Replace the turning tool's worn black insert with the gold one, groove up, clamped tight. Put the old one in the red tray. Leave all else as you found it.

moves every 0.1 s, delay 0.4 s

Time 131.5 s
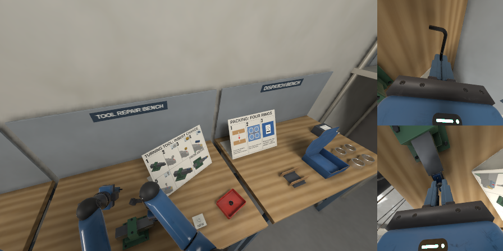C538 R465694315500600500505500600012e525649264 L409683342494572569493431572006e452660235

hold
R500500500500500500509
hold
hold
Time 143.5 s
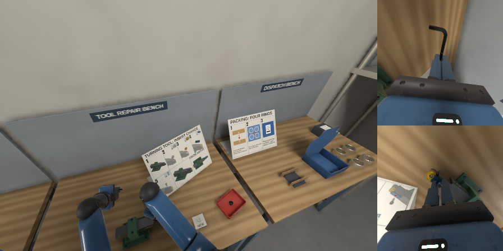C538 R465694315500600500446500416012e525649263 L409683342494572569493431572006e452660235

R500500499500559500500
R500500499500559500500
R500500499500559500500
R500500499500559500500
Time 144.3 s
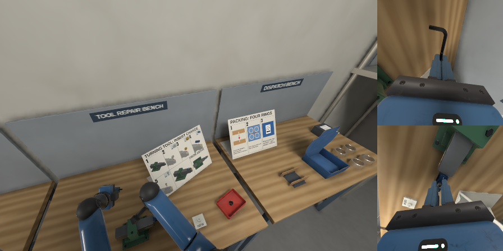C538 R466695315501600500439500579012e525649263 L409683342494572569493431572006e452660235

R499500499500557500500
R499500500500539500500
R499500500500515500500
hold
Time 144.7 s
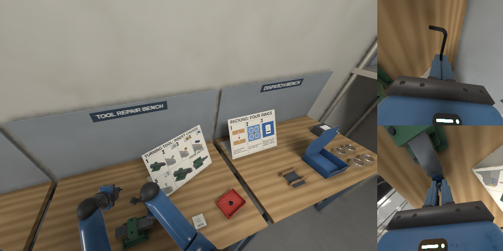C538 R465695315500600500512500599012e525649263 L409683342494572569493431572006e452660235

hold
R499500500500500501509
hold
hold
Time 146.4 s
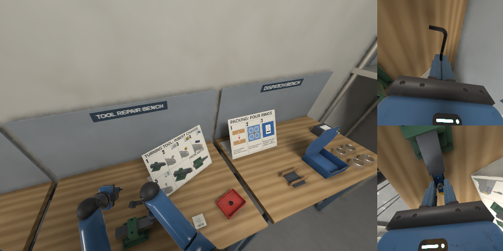C538 R465695315500600500452500588021e525649263 L409683342494572569493431572006e452660235

R500500500500442500500
R500500500500442500500
R500500500500442500500
R501500500500442500500
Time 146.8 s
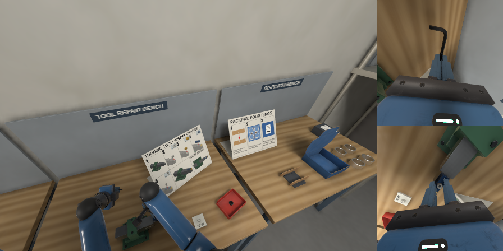C538 R465694315500600500402500518021e525649263 L409683342494572569493431572006e452660235

R501500500500443500500
R500499500500443500500
R500499500500442500500
R500500500500442500500
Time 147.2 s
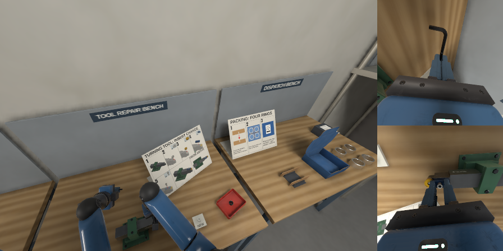C538 R465695315500600500423500436021e525649263 L409683342494572569493431572006e452660235

R500500500500442500500
R500500500500442500500
R500500499500442500500
R500500499500442500500
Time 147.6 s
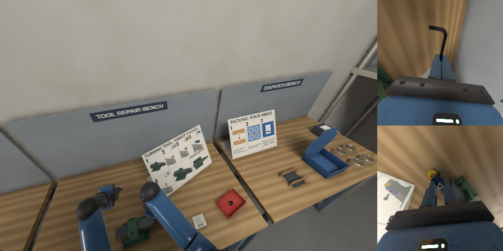C538 R465695315500600500511500401021e525649263 L409683342494572569493431572006e452660235

R500499500500451500500
R500499500500474500500
hold
hold
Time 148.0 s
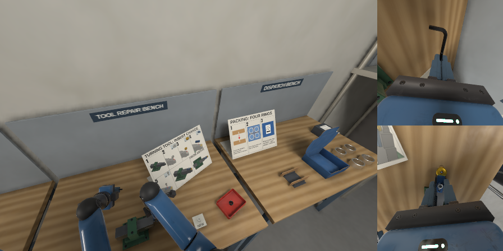C538 R465695315500600499577500437021e525649263 L409683342494572569493431572006e452660235

R500500500501500500489
hold
R500500500500500500500
hold
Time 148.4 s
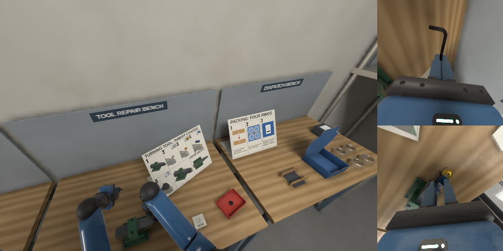C538 R465695315500600499594500466021e525649263 L409683342494572569493431572006e452660235

hold
hold
R500499500500502500500
R500499500500520500497
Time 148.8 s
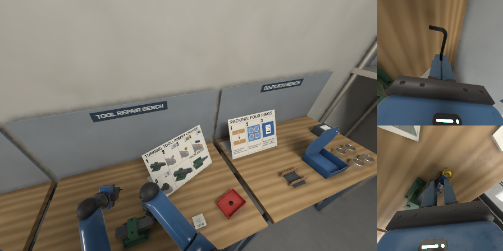C538 R465695315500600500594500466015e525649263 L409683342494572569493431572006e452660235

R500499500500543500497
R500500500500554500497
R500500500500557500497
R500500500500558500497
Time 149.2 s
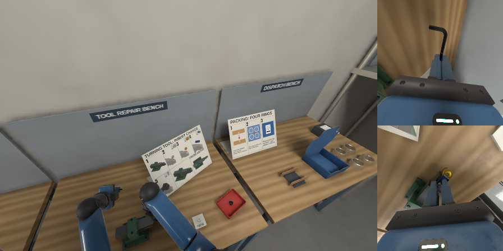C538 R465695315501600500592499461013e525649263 L409683342494572569493431572006e452660235

R500500500500558500497
R500500500500558500497
R500500500501558500497
R500500500501558500497
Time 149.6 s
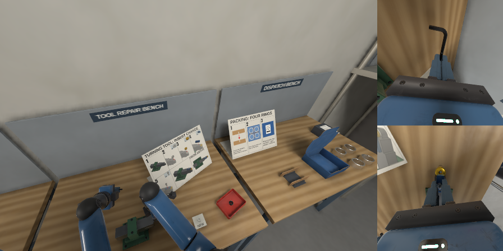C538 R465695315500600500535499406013e525649264 L409683342494572569493431572006e452660235

R500500499500558500506
R500500499500558500500
R500500499500558500500
R500500499500558500500
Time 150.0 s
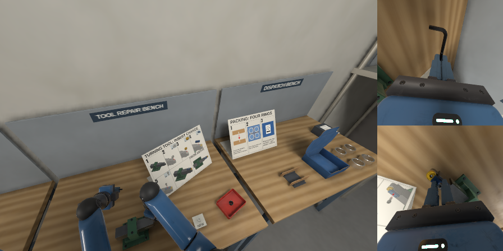C538 R465695315500600500450500413013e525649263 L409683342494572569493431572006e452660235

R500500499500558501500
R500500499500558501500
R500500499500557500500
R500500499500558500500
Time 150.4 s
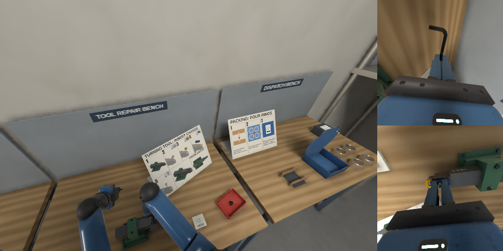C538 R465695315501600500400501494012e525649263 L409683342494572569493431572006e452660235

R500500499500558500500
R500500499500558500500
R500500499500558500500
R500500500500558501500
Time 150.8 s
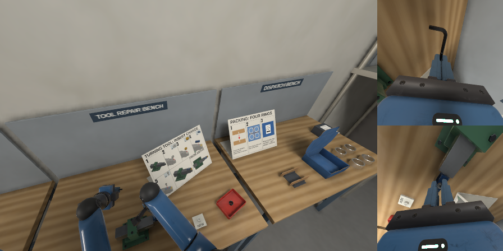C538 R465695315500600500424500565012e525649263 L409683342494572569493431572006e452660235

R500500500500556500500
R500500499500538500500
R500499499500515500500
hold
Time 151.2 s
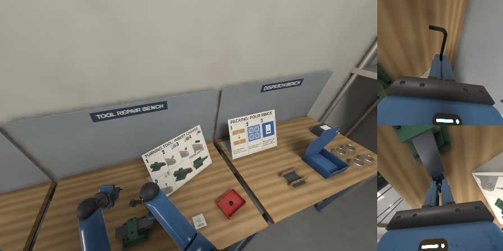C538 R465695315500600500502500600013e525649263 L409683342494572569493431572006e452660235

hold
hold
hold
hold
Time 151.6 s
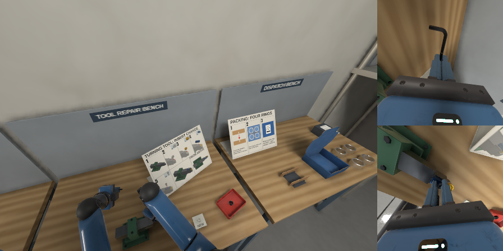C538 R465695315500600500545500589012e525649263 L409683342494572569493431572006e452660235

R500499499500500500522
hold
hold
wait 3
R503496502501501501500
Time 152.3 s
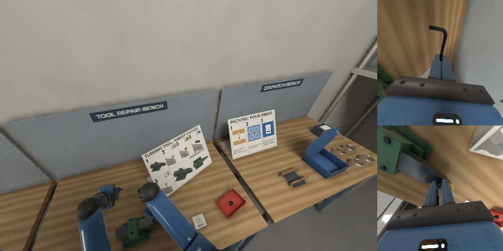C538 R465695315500600500545500589028e525649263 L409683342494572569493431572006e452660235

R510486505502503503500
R520479508505505505500 L505500498497499500500
R534481514508509508500 L517501494490496499500
R545485519511512510500 L529502490484492500500
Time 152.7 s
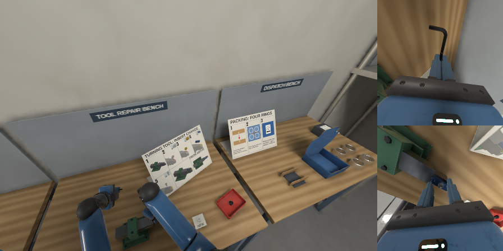C538 R466694315500600501546500589034e526649263 L409683342494572569493431572006e452660235

R549487521513513511500 L539503486480488504500
R550488522514514510500 L544502484481485509500
R550488522514514509500 L544500484486483514500
R549487522515513509500 L542499485493482518500
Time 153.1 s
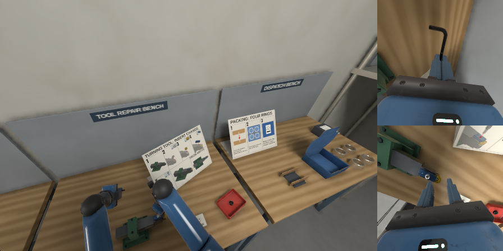C538 R479686321489599513557496582034e537654258 L416684339490581558488441580006e452660235

R549487522515513508500 L542498487501484521500
R550487522515514507500 L541497489509487522500
R551487522516514506500 L540496491516490521500
R548487521516513505500 L538495493521493519500
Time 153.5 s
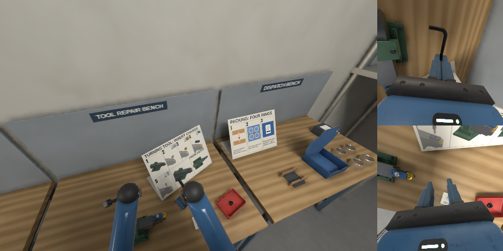C538 R501680331479591536573490567034e551659247 L434684333462586534476455586006e450660237

R540489517513511503500 L537494494526497517500
R528492512510508502500 L535495496529500514500
R513497506 L534496496531503510500
L534496497532506507500
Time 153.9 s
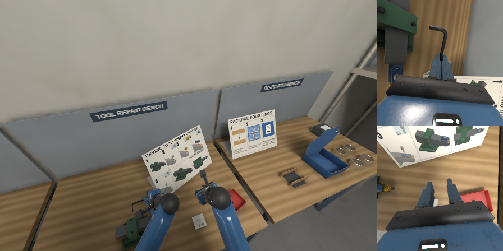C538 R522675341480578560586485548034e557660236 L452682329432560541481431570006e449660238

L533497497532509504500
L529501497528510502500
L520508497519509500500
L510511499511505500500
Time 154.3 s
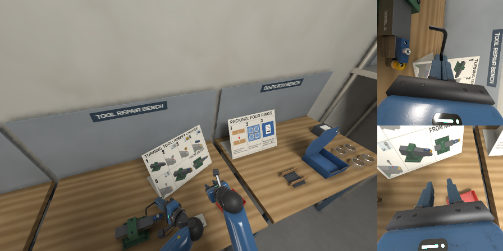C538 R530673344483572567590483541034e558660232 L468680327426522563497405530006e450660239

L503507500504502500500
hold
hold
L499500500500500500500
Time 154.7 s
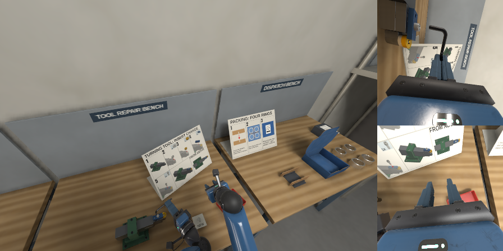C538 R530673344483572567590483541034e558660232 L477683326434498575501400499006e451660240

hold
hold
hold
L500501500
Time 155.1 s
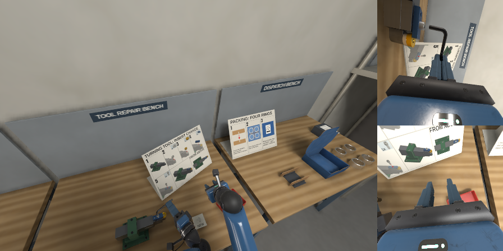C538 R530673344483572567590483541034e559660232 L477683326435499576501400499006e451660240

L501503500499499499500
L501504500498498498500
L500504500
L500503500
L500502501
hold
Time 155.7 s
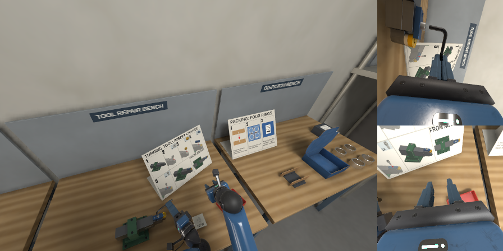C538 R530673344483572567590483541034e559660232 L477684326434501575499400500006e452660240

L499501500
L499501499
L500501499
hold
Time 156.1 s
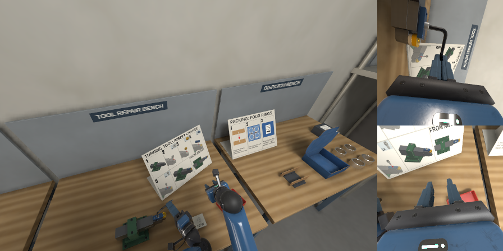C538 R530673344483572567590483541034e559660232 L477685326433501575499400501006e453660241

R500499500 L501501499
L500502500
hold
hold
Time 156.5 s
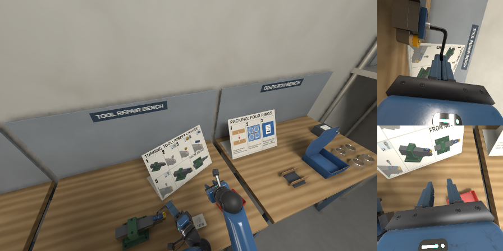C538 R530673344483572567590483541034e558660232 L477686326434501575499400501006e453660240

hold
hold
hold
hold
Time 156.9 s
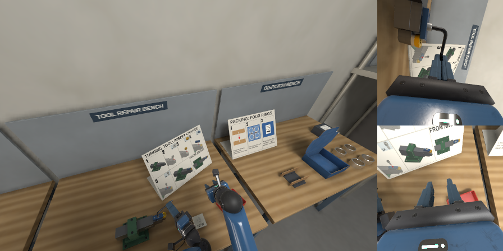C538 R530673344483572567590483541034e558660232 L477686326433501575499400501006e453660241

hold
L503500497500506500500
L505500494500511500500
L505500493500513500500
L505499492500514500500
L505500492500514500500
L504500491500514500500
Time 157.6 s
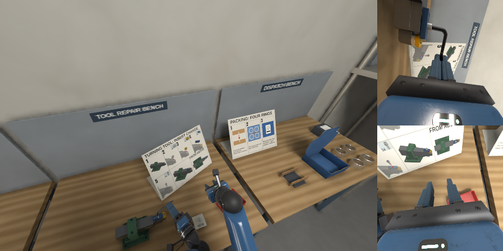C538 R530673344483572567590483541034e558660232 L478686325440501580499400501006e449660238

L504500491500514500500
L504500490500514500500
L503500490500514500500
L503500490500514500500
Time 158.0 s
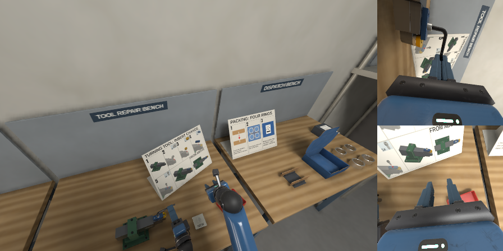C538 R530673344483572567590483541034e559660232 L480686322459502591499400501006e438659232

L502500490500513500500
L502500490500513500500
L501500490500512500500
L501500490500511500500
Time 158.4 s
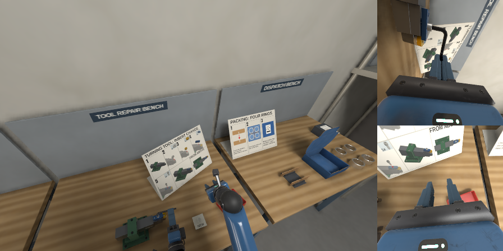C538 R530673344483572567590483541034e559660232 L481686318482501598500400501006e427656227

L501500491500510500500
L500500492500509500500
L500499492500507500500
L500500493500506500500
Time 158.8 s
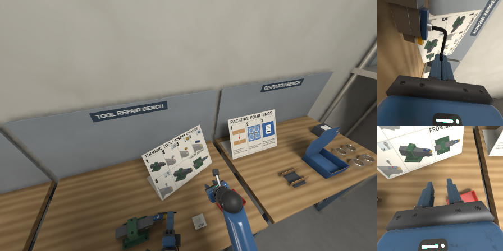C538 R530673344483572567590483541034e559660232 L482686315498501600500400501006e419652221

L500500494
hold
hold
hold
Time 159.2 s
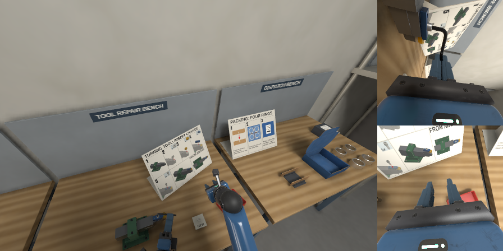C538 R530673344483572567590483541034e559660232 L482686313510501600500400501006e416650216

hold
L500500496500500500500
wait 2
L500500500501495500500
L500501503503491501500
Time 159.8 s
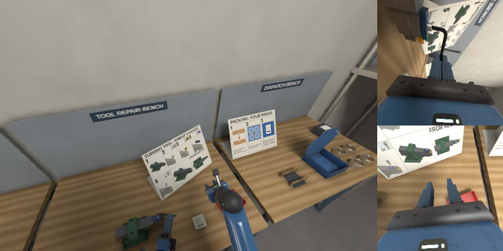C538 R530673344483572567590483541034e559660232 L482686313511501599500400501006e415650216

L501502502502493502500
L501501501501498502500
L500499501500500502500
L500497500500500502500
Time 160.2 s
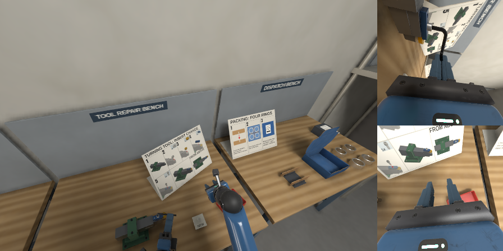C538 R530673344483572567590483541034e559660232 L482686315504499600501400499006e417651219

L500493500500500501500
L499489501500499499500
L494484503499496497500
L487482505497490496500
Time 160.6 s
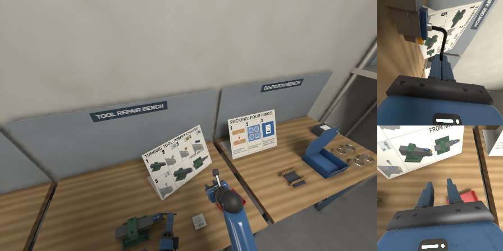C538 R530673344483572567590483541034e559660232 L482686315502499600504400499006e418652220

L476487510493482492500
L468494514490476489500
L465499515489473487500
L464502514488472487500
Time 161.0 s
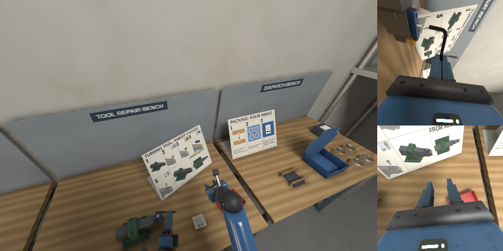C538 R530673344483572567590483541034e559660232 L478679317492503600498400503006e417651220

L464503515488472486500
L463504516488472485500
L463504517488472484500
L464504517489473483500
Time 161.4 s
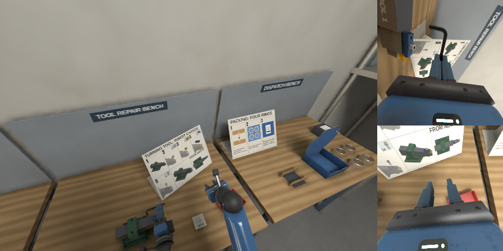C538 R530673344483572567590483541034e558660232 L464679322460521589478403513006e426654219

L464504520489473482500
L463504522489473481500
L463504525489474479500
L464504527490475478500
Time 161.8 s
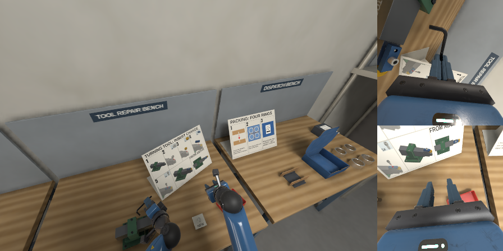C538 R530673344483572567590483541034e558660232 L448681329437548562450415515006e442658226

L465503529491477477500
L466503531492478477500
L468502533494480477500
L469501534496483478500
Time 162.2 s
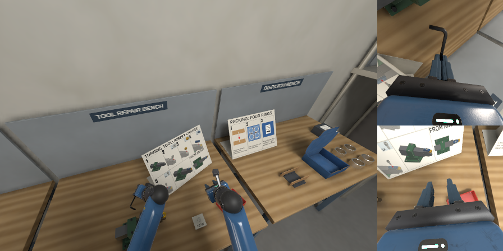C538 R530673344483572567590483541034e558660232 L430683341442578523420440499006e452659248

L470503534497485478500
L471507534499487479500
L475518532501489481500
L479529528501491484500
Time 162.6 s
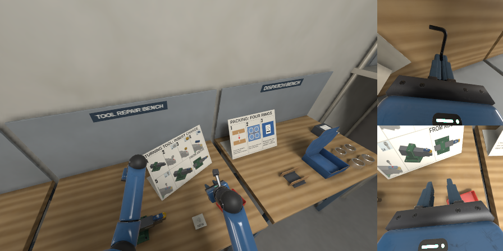C538 R530673344483572567590483541034e558660232 L417685354465593504408466480006e446652275

L485539521502494489500
L491545513502496493500
L496544506
L499536503501499499500
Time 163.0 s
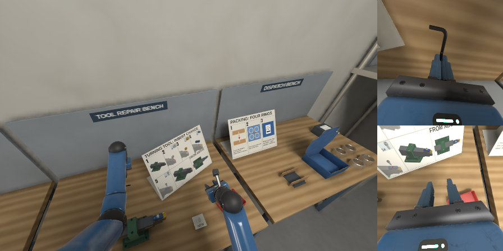C538 R530673344483572567590483541034e559660232 L406692368493600498407493464006e434640293

L501525501
L501515500
L500507500
hold
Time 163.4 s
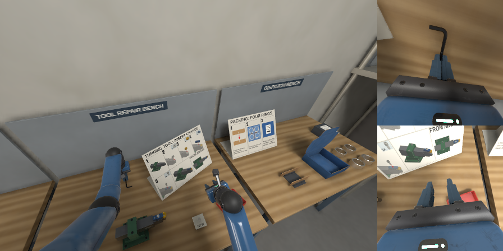C538 R530673344483572567590483541034e559660232 L403710372500600499408500460006e429634298

hold
L501500499500501500524
hold
hold
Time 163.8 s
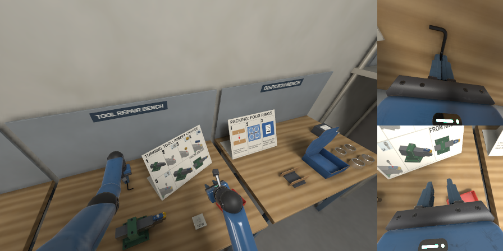C538 R530673344483572567590483541034e558660232 L403714372500600500408500460006e428633300

hold
hold
hold
hold
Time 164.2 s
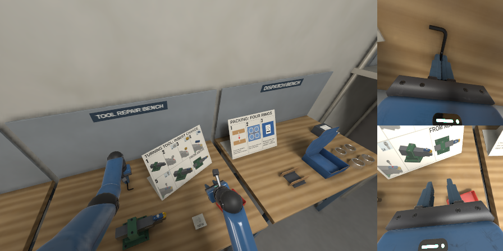C538 R530673344483572567590483541034e559660232 L403714372501600500408501461006e429633299

hold
L500498500
L500489500502500501500
L500479499505500502500
L501475497510500503500
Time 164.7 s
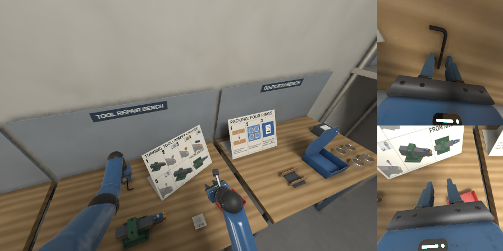C538 R530673344483572567590483541034e558660232 L403714372500600500408500461030e429633299

L501475495514500505500
L502475494517499506500
L502472493521500507500
L503468492524500508500
